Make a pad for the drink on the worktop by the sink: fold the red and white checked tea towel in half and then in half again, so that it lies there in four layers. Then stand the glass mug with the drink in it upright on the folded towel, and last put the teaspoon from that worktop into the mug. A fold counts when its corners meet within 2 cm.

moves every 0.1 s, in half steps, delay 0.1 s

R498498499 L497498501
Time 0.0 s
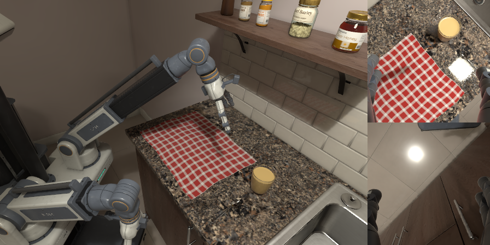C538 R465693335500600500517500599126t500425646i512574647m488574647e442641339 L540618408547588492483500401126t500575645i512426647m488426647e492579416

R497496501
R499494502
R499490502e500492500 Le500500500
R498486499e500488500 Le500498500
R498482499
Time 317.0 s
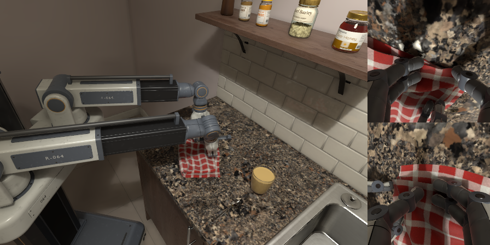C538 R534684434514588545512544411010t500485646i512514647m488511646e502627398 L522685453506598482594500534039t500540645i512486645m488483646e494623459

Rm500509503
Rm500510503
R499500497
Rm500510503
Rm500511503
R501500494
R505500491m500511503
R506500489m500512503
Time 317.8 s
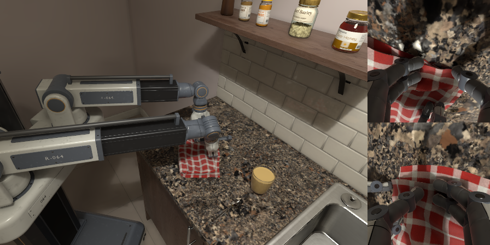C538 R534683433514588545512544411011t500485646i512514647m488512646e503627397 L522685453506598482594500534039t500540645i512486645m488483646e494623459

R506502489
R506502489
R507502488m500512503
hold
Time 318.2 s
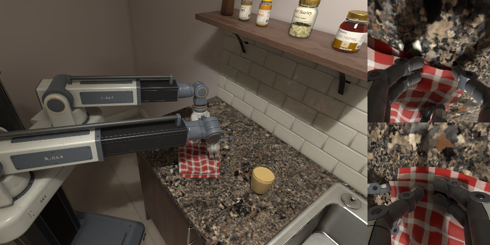C538 R535683432514588545512544411011t500485646i512514647m488513646e504627396 L522685453506598482594500534039t500540645i512486645m488483646e494623459

hold
Rm500513503
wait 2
R502502492
R507502488
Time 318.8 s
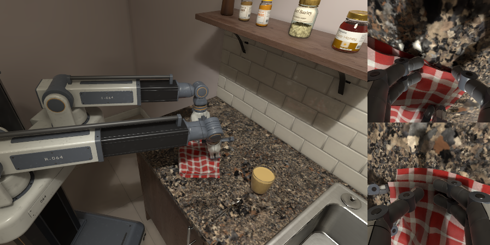C538 R536683431514588545512544411012t500485646i512514647m488513646e504627395 L522685453506598482594500534039t500540645i512486645m488483646e494623459

R508502486m500513504
R508502486
R508500486
R508502486
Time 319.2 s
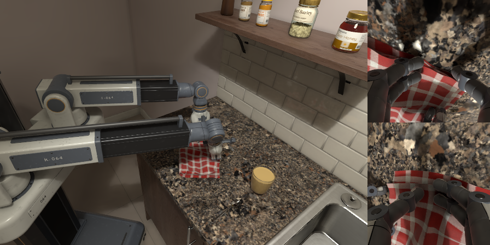C538 R538683429514588545512544411012t500485646i512514647m488514646e505627394 L522685453506598482594500534039t500540645i512486645m488483646e494623459

R506502489
R502502492
hold
hold
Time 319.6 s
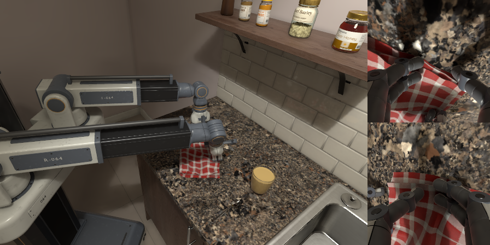C538 R538683428514588545512544411012t500485646i512514647m488514647e506627393 L522685453506598482594500534039t500540645i512486645m488483646e494623459

L498490499
L498478499
L504472497497500501500
Rm500511503 L509470496495498502500
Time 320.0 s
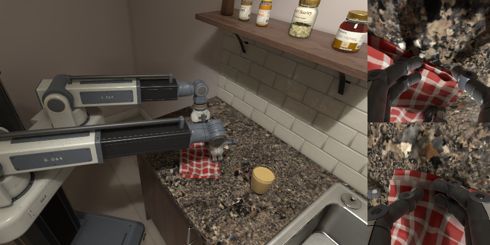C538 R538683428514588545512544411012t500485646i512514647m488515647e506627393 L523682453506598481594501534040t500540645i512483647m488483646e494620459

L520478493488494509500
L529490488480490516500
L536496488474488518500
L537496486473488517500
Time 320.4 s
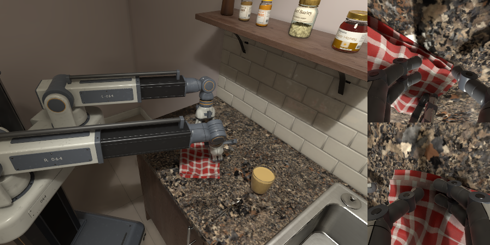C538 R538683428514588545512544411012t500485646i512514647m488515647e506627393 L529679450499595468591515540040t500540645i512483647m488483646e505619464

Rm500510503 L537496486474488518500
L535498485474488518500
L534498487475490516500
L529498488479490514500
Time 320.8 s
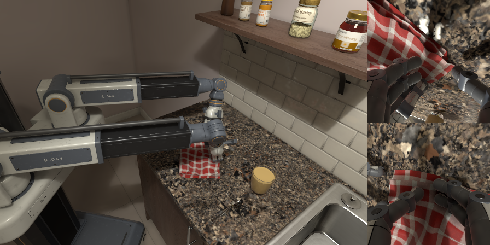C538 R538683428514588545512544411012t500485646i512514647m488515647e506627393 L537679447490586451584534542040t500540645i512483647m488483646e518623471

Rm500509503 L517498493486494508500
hold
L498496499
hold
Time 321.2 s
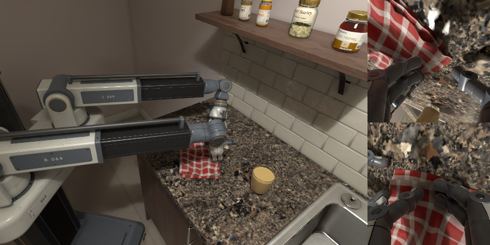C538 R538683428514588545512544411012t500485646i512514647m488515647e506627393 L539679446488583445581540542040t500540645i512483647m488483646e522625473

Rm500509503 L498494499
L494484506
L488474514500498500500
Rm500509503 L476474519496494498500
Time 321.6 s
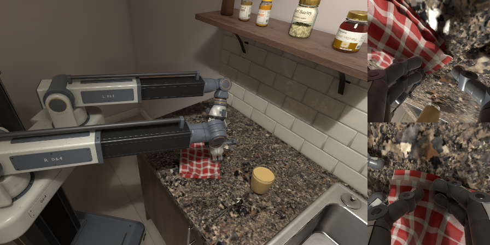C538 R538683428514588545512544411012t500485646i512514647m488515647e506627393 L538676448488583445581540543040t500540645i512483647m488483646e521623474

L463478521490490497500
L452488522485486494500
L443500521481482494500
Rm500508503 L440506522479480493500
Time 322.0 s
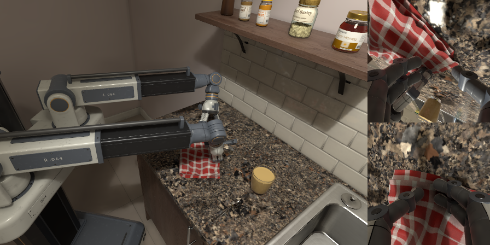C538 R538683428514588545512544411012t500485646i512514647m488514647e506627393 L529674452498577436578541547040t500540645i512483647m488483646e507624482

L442508523479480493500
L450510525479482493500
Rm500508502 L461514526480484496500
L471518528483488498500
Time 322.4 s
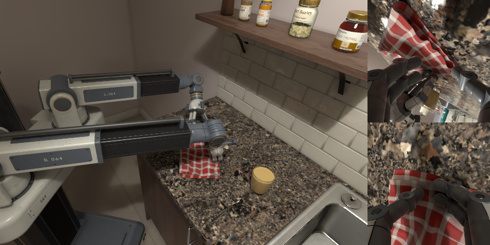C538 R538683428514588545512544411012t500485646i512514647m488514647e506627393 L518676457511566425573546551040t500540645i512483647m488483646e490632491

L479518525486490497500
L490510515492494498500
L495502504
L498498499500500500500
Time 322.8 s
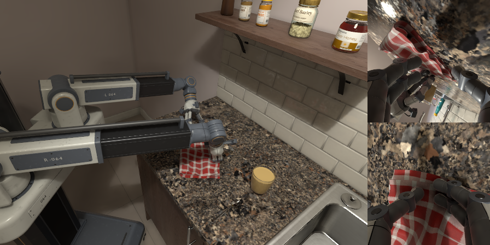C538 R538683428514588545512544411012t500485646i512514647m488514647e506627393 L516679461515560422571548551040t500540645i512483647m488483646e485637496

hold
R499500497
R499490497 L503492495508502498500
R499478497 L510486490515504494500
R498468495 L513482484518504492500
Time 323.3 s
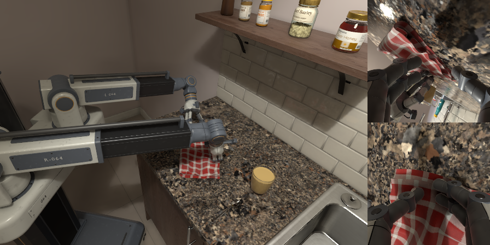C538 R538681428514588545512543411015t500485646i512514647m488520649e506625392 L517678460515564425573544552040t500540645i512483647m488483646e486634494

R497468489m500497499 L517484482521504491500
R496472475496500503500m500494498 L525488479525506488500
R496478461493500505500m500493498 L532494474527506488500
R495484451489500508500 L536498472529508488500
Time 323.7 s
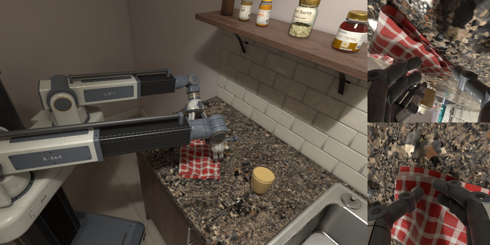C538 R538676423513590542511541410013t500485646i512514647m488517647e506620390 L523676456518575436578529556040t500540645i512483647m488483646e489627484

R494488449489498508500 L538500473529508488500
R494488449489498508500 L538502473529508488500
R494488449489498508500 L537500474529506488500
R494490453490500506500 L534500475526506489500
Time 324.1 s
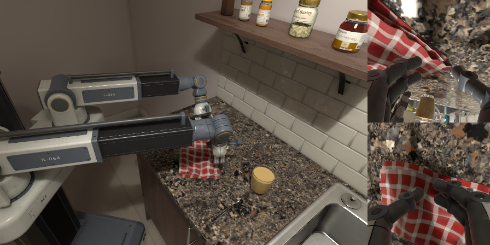C538 R537674412507593535510534407012t500485646i512514647m488515647e508616384 L531677451521586453583510555040t500540645i512483647m488483646e495623472

R495492463492500507500 L528500479521506491500
R496494477 L514500487513504493500
L503498495
R496496498498500499500
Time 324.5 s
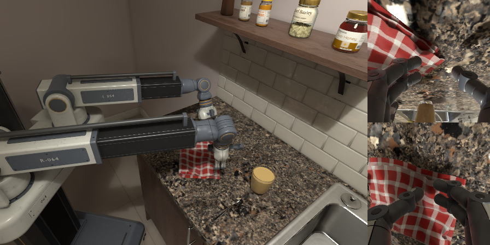C538 R537673406504595532509531405012t500485646i512514647m488515647e510615381 L535678448523589461585501553040t500540645i512483647m488483646e497621466

hold
hold
R489510492 L498502499
R482522483 L498510499
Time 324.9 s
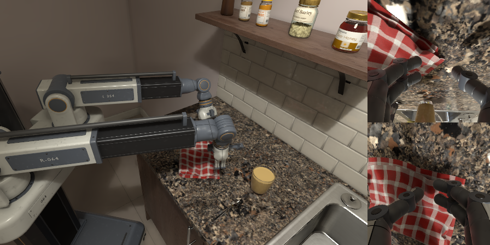C538 R536674406504595531509530405012t500485646i512514647m488515647e509615381 L535678448524589461585501553040t500540645i512483647m488483646e497622466

R481528481 L498514499
R485528485 L497514501
R491526491 L497512501
R496524495 L498512499
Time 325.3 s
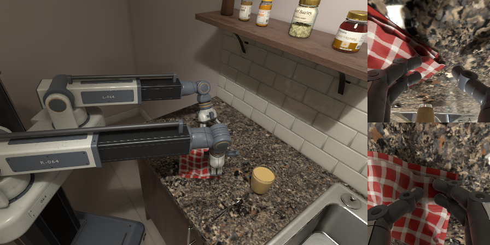C538 R533681403504595531509531405012t500485646i512514647m488515647e506621378 L535682448524589461585501553040t500540645i512483647m488483646e497625466

R497520496 L498512499
R498514499 L498508499
L498504499
L498502499
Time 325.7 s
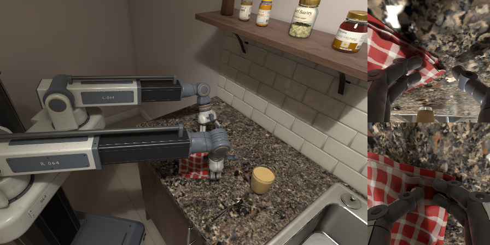C538 R533684402504595531509530405011t500485646i512513646m488513646e506624378 L535684448524589461585501553040t500540645i512483646m488483646e497626466

Ri500501500
Rm500502501
hold
L498500504
Rm500503501 L497500505
Ri500502501 L498502508
Rm500503502 L498502508
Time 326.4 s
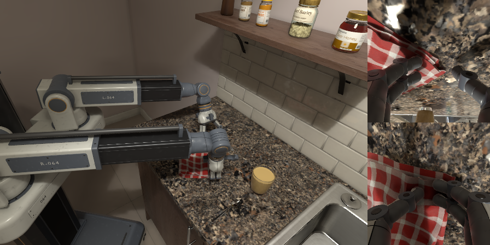C538 R533684402504595531509530405011t500485646i512513646m488513646e506624378 L535684449524589461585501553040t500540645i512483646m488483646e497626467

Rm500503502 L498500508
Rm500504502 L499502506
L499502506
L496502507
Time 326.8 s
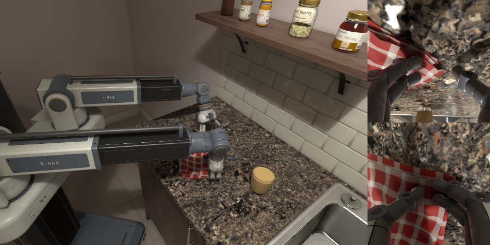C538 R533684402504595531509530405011t500485646i512514647m488513646e506624378 L535684451524589461585501553040t500540645i512483646m488483646e497626468

L497502505
hold
Rm500505502
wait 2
L498502504
Rm500506502 L497502505
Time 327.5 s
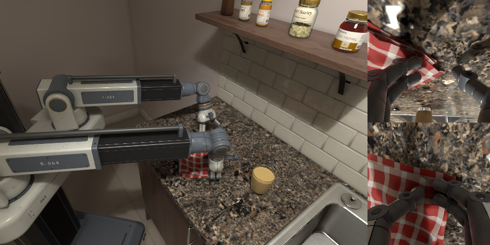C538 R533684402504595531509530405011t500485646i512514647m488513646e506624378 L535684451524589461585501553040t500540645i512483646m488483646e497626468

L498500508
L498500508
R498502499 L498502508
Rm500506502 L496500507
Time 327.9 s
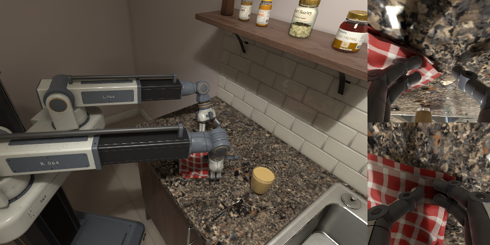C538 R533684402504595531509530405012t500485646i512514647m488513646e506624378 L535684453524589461585501553041t500540645i512482646m488483646e497626470

L497500505
hold
Rm500507502
Ri500502501
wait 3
R497486501
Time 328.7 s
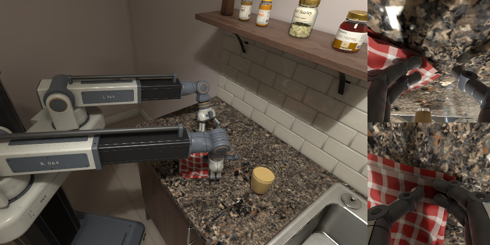C538 R533684402504595531509531405012t500485646i512514647m488514646e506624378 L535684453524589461585501553041t500540645i512482646m488483646e497626470

R497468505 L497502501
R491460516502498501500i500500499m500503501 L497504501
R485464528504498502500i500499499m500497499
R473478549507496504500m500495499
